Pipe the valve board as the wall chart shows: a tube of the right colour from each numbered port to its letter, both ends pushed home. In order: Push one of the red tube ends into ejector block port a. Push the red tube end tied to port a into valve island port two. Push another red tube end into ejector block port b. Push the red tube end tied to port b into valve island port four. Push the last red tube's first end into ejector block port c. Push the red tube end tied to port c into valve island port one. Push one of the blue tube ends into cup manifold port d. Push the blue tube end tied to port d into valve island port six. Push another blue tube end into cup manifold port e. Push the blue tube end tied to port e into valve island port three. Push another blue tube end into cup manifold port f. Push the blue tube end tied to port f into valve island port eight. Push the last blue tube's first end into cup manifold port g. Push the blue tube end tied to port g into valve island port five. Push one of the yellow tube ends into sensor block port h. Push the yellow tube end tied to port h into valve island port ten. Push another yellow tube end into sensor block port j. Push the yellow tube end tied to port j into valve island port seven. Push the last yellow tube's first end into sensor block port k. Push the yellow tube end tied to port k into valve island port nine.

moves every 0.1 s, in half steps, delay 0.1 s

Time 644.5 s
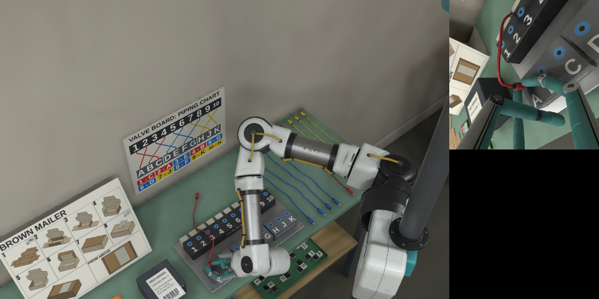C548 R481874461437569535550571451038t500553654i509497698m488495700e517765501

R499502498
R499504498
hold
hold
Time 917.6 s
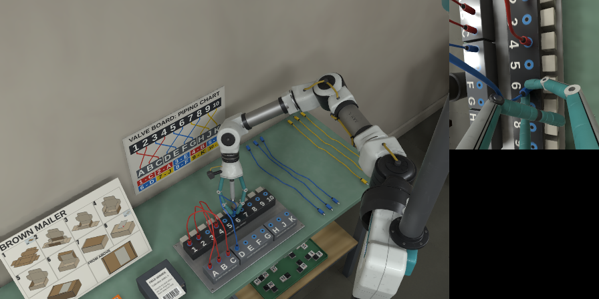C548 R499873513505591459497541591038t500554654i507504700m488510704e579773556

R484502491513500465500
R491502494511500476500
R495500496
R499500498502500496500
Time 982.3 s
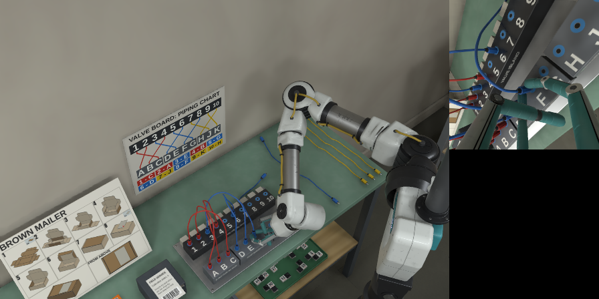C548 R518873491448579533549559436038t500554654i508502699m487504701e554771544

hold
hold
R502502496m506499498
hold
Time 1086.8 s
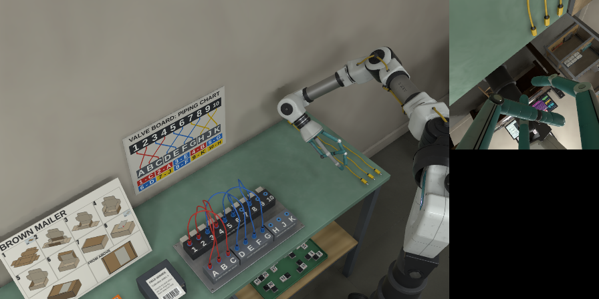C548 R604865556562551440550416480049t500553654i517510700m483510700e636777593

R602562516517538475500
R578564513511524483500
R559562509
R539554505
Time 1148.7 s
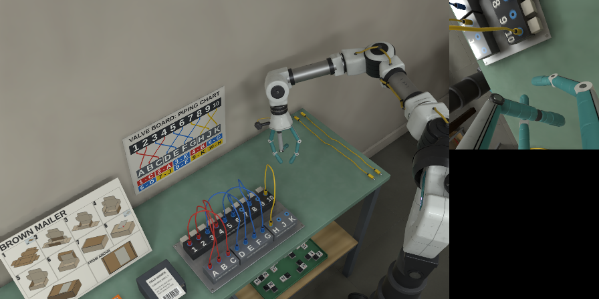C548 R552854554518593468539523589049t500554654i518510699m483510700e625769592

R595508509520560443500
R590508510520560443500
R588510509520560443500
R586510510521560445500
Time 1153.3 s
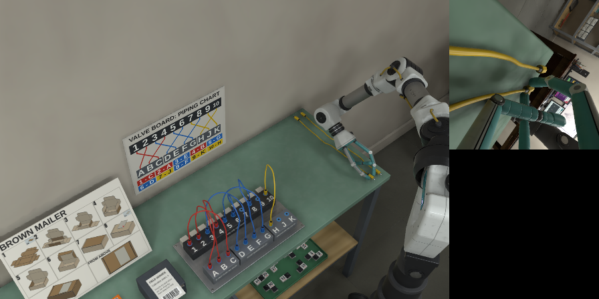C548 R632890566554548431530412462042t500554653i512507701m489507701e648787593

Ri491494497m509493497
Ri490494496m509493496
Rm509493496
Rm509493496
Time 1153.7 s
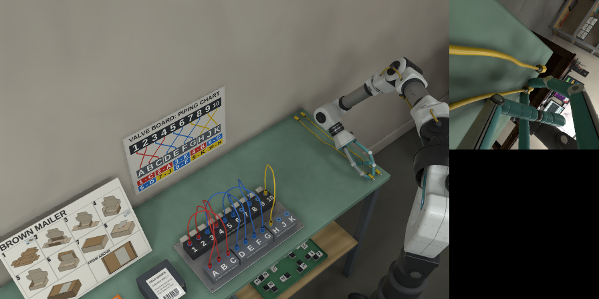C548 R632890566554548431530412462040t500554654i511506701m489506701e648787593

Ri490494496
hold
hold
R494484494503500501500i491495496m507494497
R483466489
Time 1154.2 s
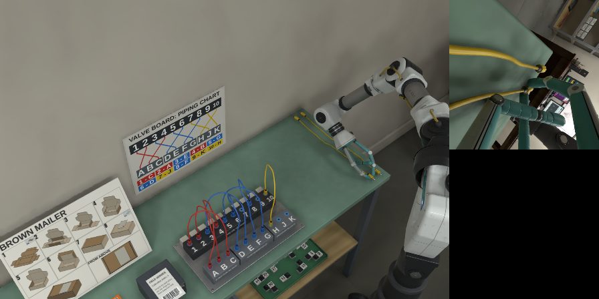C548 R632890566554548431530412462039t500554654i511506700m489506701e648788593

R467442483505500504500i491497497m507496497
R455428475509500506500i493500498m508501498
R434424465515498512500i493499498
R415426455520498516500i492498498m508500498
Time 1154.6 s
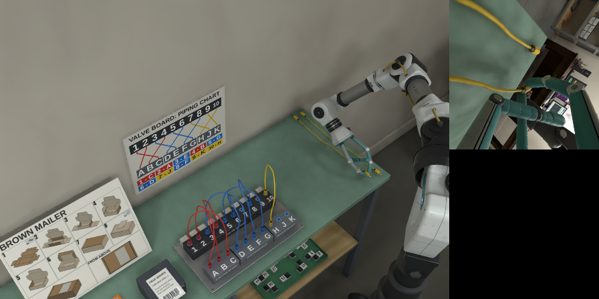C548 R626882563553552433532415459038t500554654i510503699m489502700e651784593

R401432448525496519500
R396438444527496523500
R395446440532496527500
R397450439537496531500
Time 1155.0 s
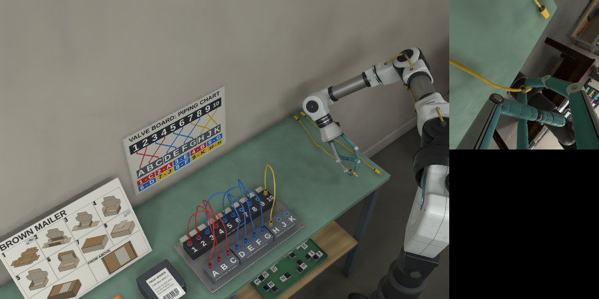C548 R607871555546569445544428446038t500554654i510503700m489503700e652777594

R400456436540498536500e482472502
R403460437544498538500
R405464433544496541500
R404466432546496541500
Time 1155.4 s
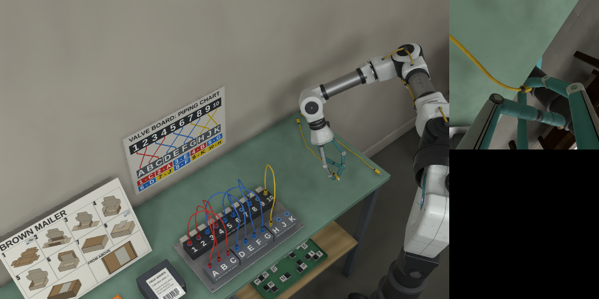C548 R591866547533587463556450434038t500554654i510503700m489503700e650774594

R402470428545496542500
R400472425545496542500
R405476422545496542500e395470486
R406476420545496542500
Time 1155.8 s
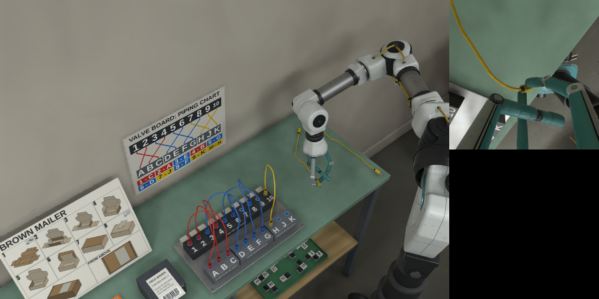C548 R571862536508599492567489426038t500554654i510503700m489503700e633769593

R410480415545498542500
R414480410545498542500
R422484400544498541500
R431486392540498538500
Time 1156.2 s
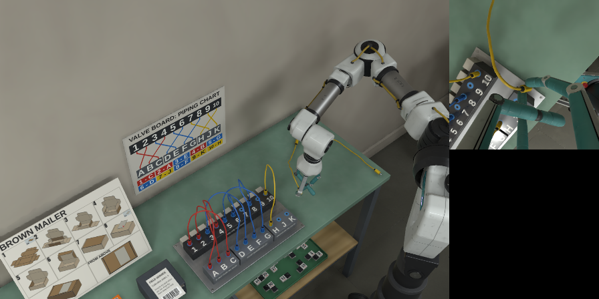C548 R554859523484597518567524429038t500554654i510503700m489503700e606764584

R452496388534498533500e329498383
R473506391525500527500e354510381
R479524418517500518500
R474538453
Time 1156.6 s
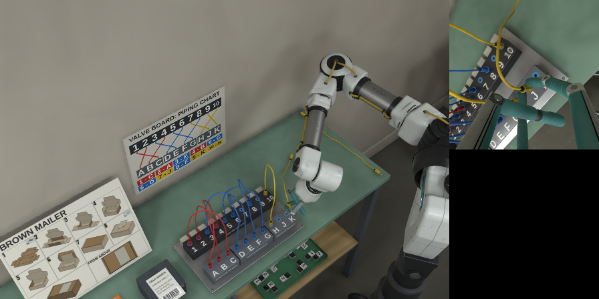C548 R547859508469589533562545435038t500554654i510503700m489503700e583764569

R469546489
R472546512
R479538519
R485528517
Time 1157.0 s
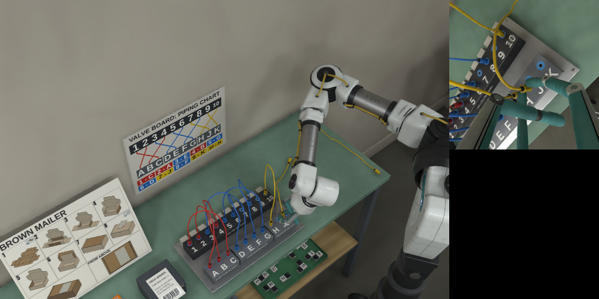C548 R541866506467588535560548436038t500554654i510503700m489503700e576769562

R491516508
hold
hold
hold
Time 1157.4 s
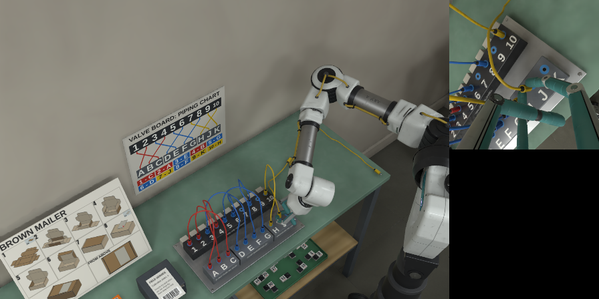C548 R540869508467588535561548436038t500554654i510503700m489503700e577771563

hold
hold
R503500498505500504500
R505502497508500509500
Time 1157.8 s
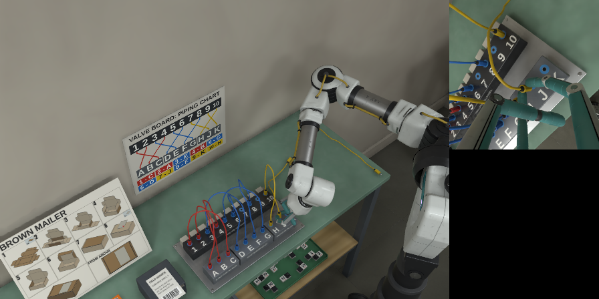C548 R540869508467588535561548436038t500554654i510503700m489503700e577771563

R505504497512500514500
R504502495511500517500e481504479
R504502495511500517500
R504502495510500515500
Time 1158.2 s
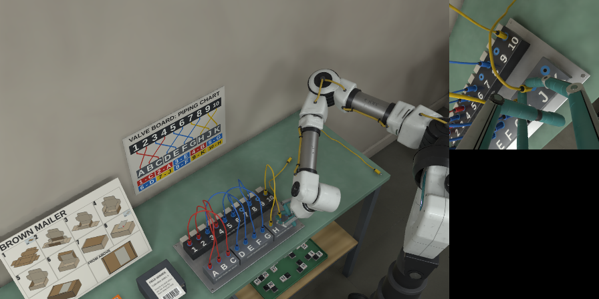C548 R540870508460582540556557440038t500554654i510503700m489503700e573772559

R502504496
R503508498
R502508499
R502508499
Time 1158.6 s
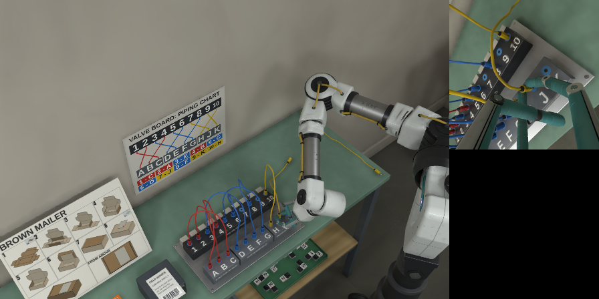C548 R540871508456579542554561441038t500554654i510503700m489503700e572774556

R501506497
hold
hold
hold
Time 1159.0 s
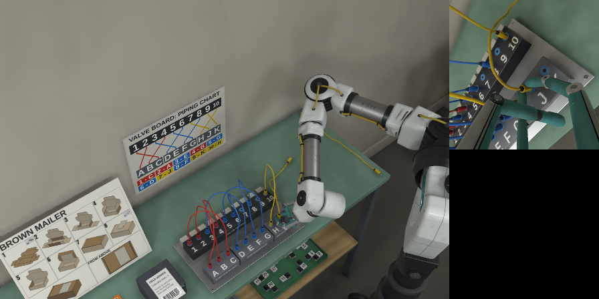C548 R540872508456579542554561441037t500554654i510502700m489503700e572774556

hold
hold
R502500499i492498497m508498498
Ri491497497m507497498
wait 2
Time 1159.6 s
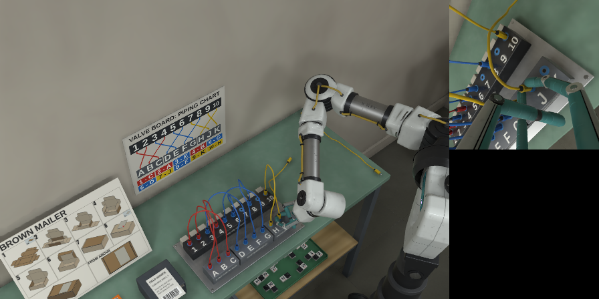C548 R540872508457579542554561441037t500554654i510501699m488501700e572775556

R501498497i494503500m508503499
Ri491506501m514505498
Ri487508500m518505497
Ri483506498m519504496
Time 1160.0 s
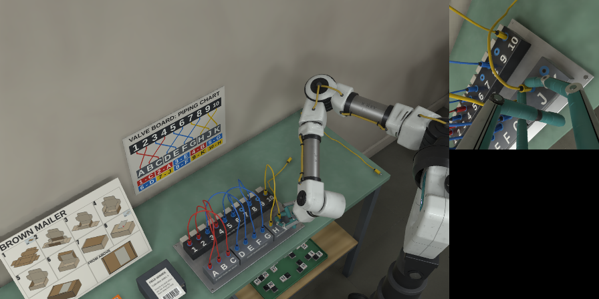C548 R540872508456579542553561441038t500554654i511504702m490504701e572774556

Ri479503495m520503495
Ri477501493m521501494
hold
hold
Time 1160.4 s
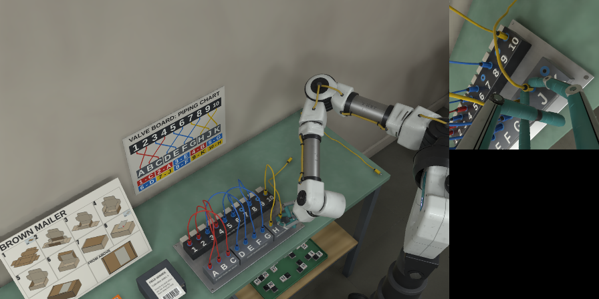C548 R540872508456579543553561441038t500554654i512507703m492506701e572774556

hold
R499504496
hold
R498506497
hold
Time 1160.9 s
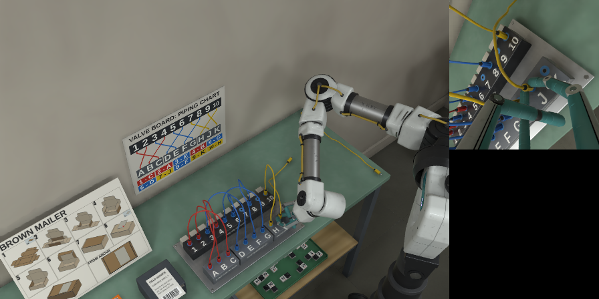C548 R540872508456579543553561441038t500554654i512506703m492505701e572775556

hold
hold
hold
Ri507504500m491505500
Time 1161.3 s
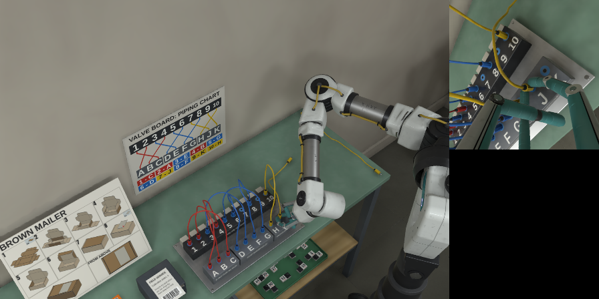C548 R540872508456579543553561441038t500554654i512506703m492505701e572775556

Ri510506500m492505499
R501502497i510506500
Ri505503500m495502500
Ri498499498m499500500
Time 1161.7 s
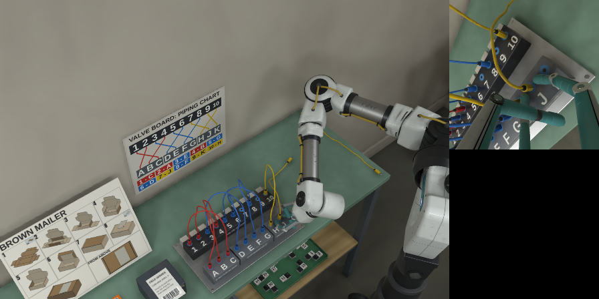C548 R539873508457580542554561441051t500554654i521512702m485510700e572775556

Ri496498498m500499500
hold
R501498497i498499499
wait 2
R500490500493500493500
R499484503487500484500
